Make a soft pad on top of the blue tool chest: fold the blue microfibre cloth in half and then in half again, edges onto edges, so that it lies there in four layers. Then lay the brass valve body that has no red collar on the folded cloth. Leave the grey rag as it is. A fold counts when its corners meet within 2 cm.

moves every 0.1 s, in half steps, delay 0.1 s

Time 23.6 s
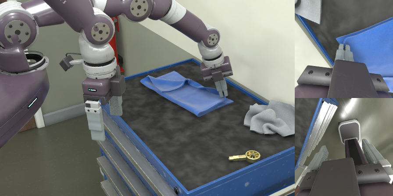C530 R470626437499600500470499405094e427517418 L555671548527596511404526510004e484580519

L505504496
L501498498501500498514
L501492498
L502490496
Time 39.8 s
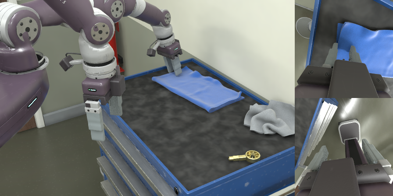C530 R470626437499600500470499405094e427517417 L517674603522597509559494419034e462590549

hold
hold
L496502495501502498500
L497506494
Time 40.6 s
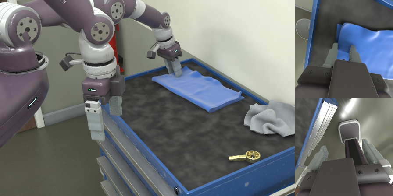C530 R470626437499600500470499405094e427517417 L517675602523597510558494419034e462591549

L496498498
hold
hold
hold
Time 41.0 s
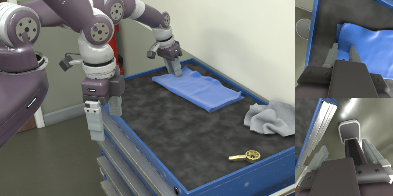C530 R470626437499600500470499405094e427517418 L517675602523597510558494419034e462592548

hold
hold
L498500492498500499490
L500500487498500499490
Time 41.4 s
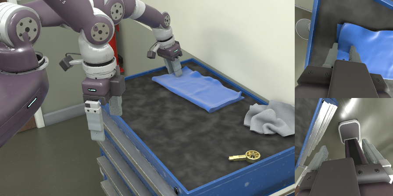C530 R470626437499600500470499405094e427517417 L517675603523597510558494419034e462591549

L503500486500500500490
L504500489500502500490
L502500488500500500490
L502500488500500500493
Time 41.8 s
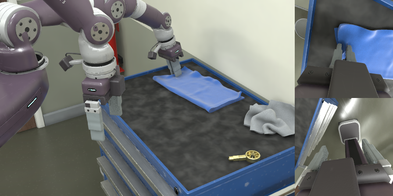C530 R470626437499600500470499405094e427517417 L518675601523597509558494419014e463590548

L502502488500500500494
L503502490
hold
L498500495
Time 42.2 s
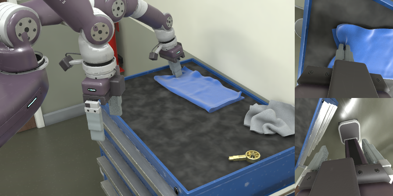C530 R470626437499600500470499405094e427517418 L519675599523597510558494419005e464589547

L498498495
L498494495
L499486493
L500482491
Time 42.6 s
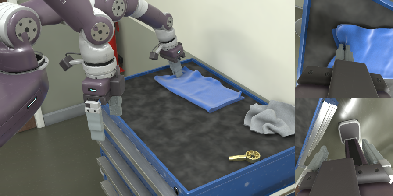C530 R470626437499600500470499405094e427517418 L519675599523597510558494419005e464588547

hold
L497492496
hold
hold
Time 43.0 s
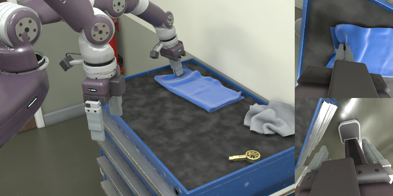C530 R470626437499600500470499405094e427517417 L520673598523597509558494419005e465585547

hold
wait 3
L498488495
L503480490
L506474485
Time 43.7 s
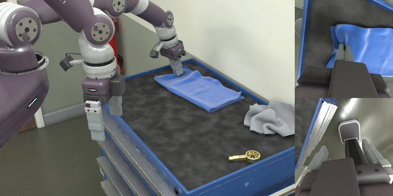C530 R470626437499600500470499405094e427517417 L520672598523597509558494419005e465584547

L507472483
L505472487
L504478489
L500488491
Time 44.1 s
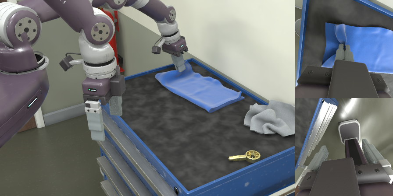C530 R470626437499600500470499405094e427517417 L522667595523597510558494419005e466578545

hold
hold
L493508505
L486520513
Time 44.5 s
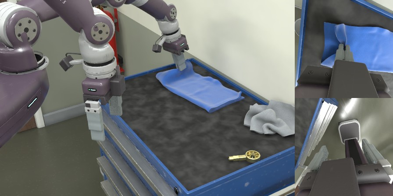C530 R470626437499600500470499405094e427517417 L522666594523597509558494419005e466577545

L484528516
L483528518
L485524515
L488516509501500498517
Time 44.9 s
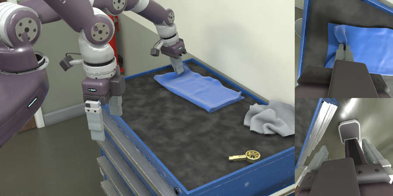C530 R470626437499600500470499405094e427517417 L520672598523597509558494419005e465584547

L488506509
L486498513500500500514
L486488513
L487484511500500500510
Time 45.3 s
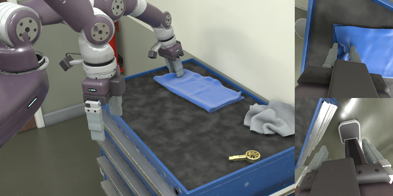C530 R470626437499600500470499405094e427517417 L518674600524597509558494419033e463588548

L491480509
L492480507
L493488501
L495494497
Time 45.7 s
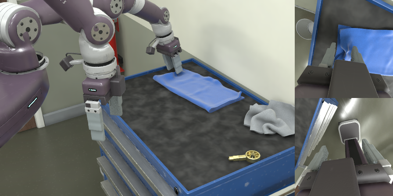C530 R470626437499600500470499405094e427517417 L516671603523597509558494419044e462586549

hold
hold
hold
hold
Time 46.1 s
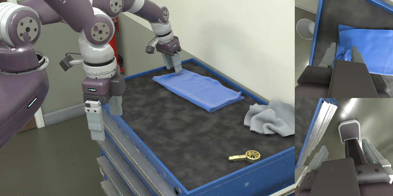C530 R470626437499600500470499405094e427517417 L516671603523597509558494419044e462586549

hold
hold
hold
hold
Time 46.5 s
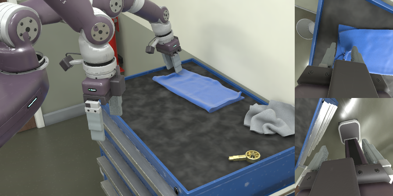C530 R470626437499600500470499405094e427517417 L516671603523597509558494419044e462586549

hold
hold
hold
hold
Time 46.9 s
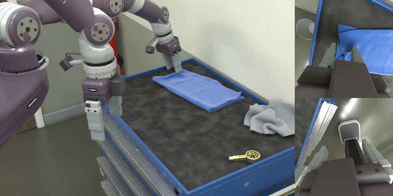C530 R470626437499600500470499405094e427517417 L516671603523597509558494419044e462586549

hold
hold
L496496498501500498484
L496498495502500501500
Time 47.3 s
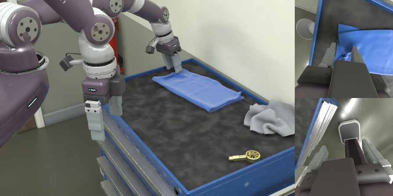C530 R470626437499600500470499405094e427517417 L516671603523597509558494419044e462586549

L494500490502500505500
L493500487501500507500
L493498487501500507500
L492500486502498505500
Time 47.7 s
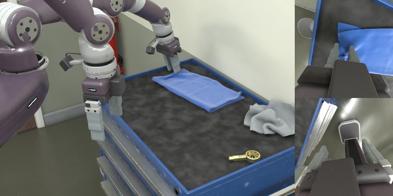C530 R470626437499600500470499405094e427517417 L515671602520597510558496419028e463585549

L492500486502498505494
L492502486501500507500
L494504490501500507500
L494506490502498505500
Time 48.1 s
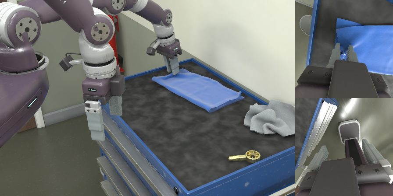C530 R470626437499600500470499405094e427517417 L515672600516598511559499419022e464583547

L494504490502500505500
L494504490
L494508494
L495508497
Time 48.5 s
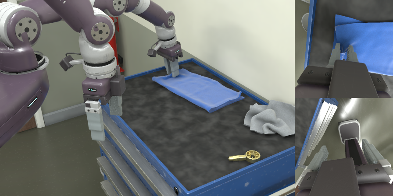C530 R470626437499600500470499405094e427517417 L514674598512599511559502419022e465584546

L496508498
L498506499
L496506498
L496510498
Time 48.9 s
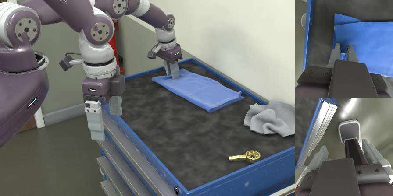C530 R470626437499600500470499405094e427517417 L514675598512599511559502419022e465586546

L496496498
hold
hold
hold
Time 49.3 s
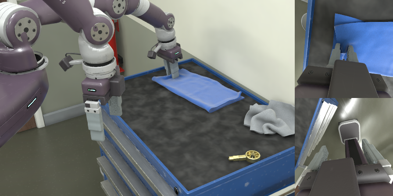C530 R470626437499600500470499405094e427517418 L514675598512599511559502419022e465586546

hold
hold
L496500500500500500505
L495500502500500500510
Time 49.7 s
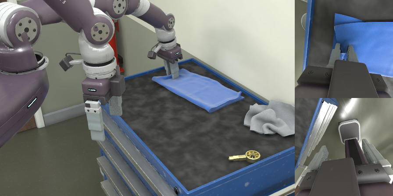C530 R470626437499600500470499405094e427517417 L514675598512599511559502419022e465586546

L492498502
L492498502500500500505
L494500503
L495498502
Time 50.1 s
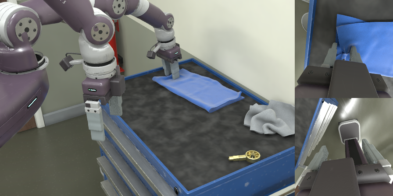C530 R470626437499600500470499405094e427517417 L513675599512599511559502419037e465586547

L496490500
L497484501500500500507
L499476506
L501474510
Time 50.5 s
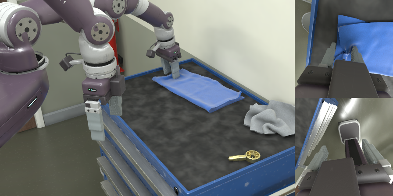C530 R470626437499600500470499405094e427517417 L513674599512599511559502419044e464586547

L501480507
hold
hold
hold
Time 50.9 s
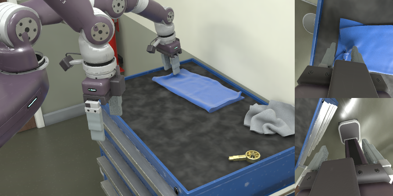C530 R470626437499600500470499405094e427517417 L513671601512599511559502419044e464586547

L500484487502510501500
L503474477501524503500
L504474468500532504500
L503480465500534504500
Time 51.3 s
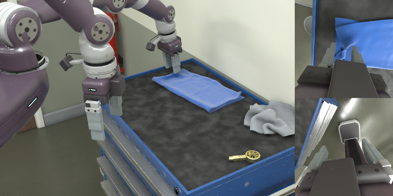C530 R470626437499600500470499405094e427517417 L514668598512599510549503413044e465581547

L505484466500536504500
L505488466500536504500
L504492468500536504500
L502494467498536504500
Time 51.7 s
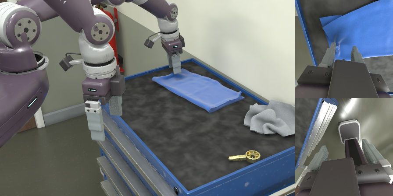C530 R470626437499600500470499405094e427517417 L516665591511599508525505403044e467575544

L503494465498536504500
L505494466500536504503
L504494468500536504500
L502496467500534504496
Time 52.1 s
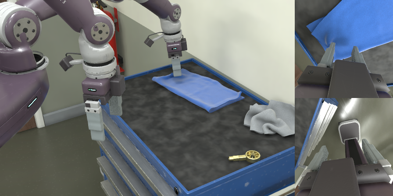C530 R470626437499600500470499405094e427517417 L517665584509599505497505400047e468572542

L504498468501534503500
L503500470500536504500
L502500471500536504500
L501502469500536504500
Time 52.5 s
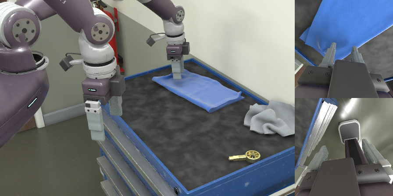C530 R470626437499600500470499405094e427517418 L519665578507600503471504405043e470570539

L501504469500536504500
L502506471500536504500
L502508471501534503500
L502510471501534503500
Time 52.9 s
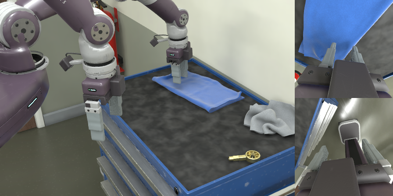C530 R470626437499600500470499405094e427517417 L520667572504600501446503416043e472570536

L502512471500536504500
L503514470500536504500
L503514474498532504500
L503510479499526502500
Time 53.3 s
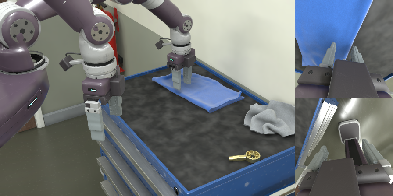C530 R470626437499600500470499405094e427517418 L521670566501600501426501433043e475571533

L500506487500516500500
hold
L496498498500500500500
hold
L496498498500500500485
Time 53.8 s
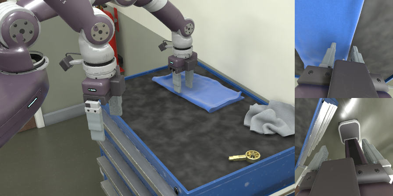C530 R470626437499600500470499405094e427517418 L522672564500600500420500441043e476572532

L494500499501500498500
L491502500502500496500
L488504500503500495500
L490504501505500496494
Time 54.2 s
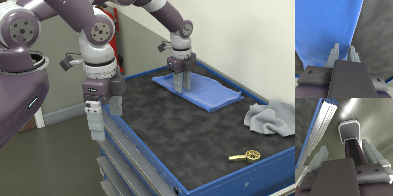C530 R470626437499600500470499405094e427517418 L521673564502600501419502441028e475572532

L489504499505498496500
L491504500
L493506501501500498500
L495510497
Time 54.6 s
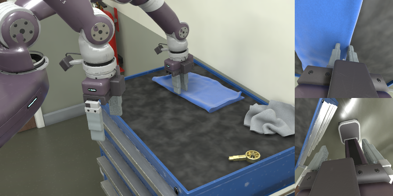C530 R470626437499600500470499405094e427517418 L519674564504600504420506440022e474570532

L496508498
L498506499
L498506499
L498508499
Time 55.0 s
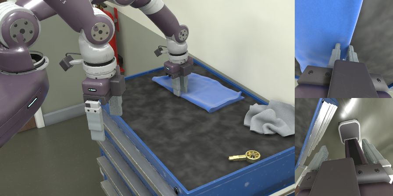C530 R470626437499600500470499405094e427517418 L519676564504600504420506440022e474572533

L498498499
hold
L498500499
hold
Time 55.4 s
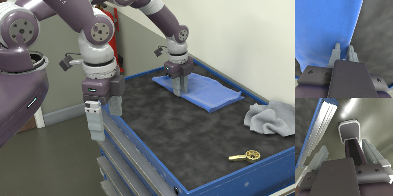C530 R470626437499600500470499405094e427517418 L519676564504600504420506440022e474572533

hold
hold
L498500499500500500494
L502500501500500500490
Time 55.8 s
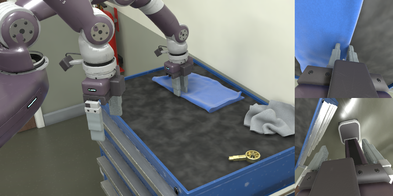C530 R470626437499600500470499405094e427517418 L519676565504600504420506440022e474572533

L504500502500500500493
L504500502500500500494
L503500504
L504502505
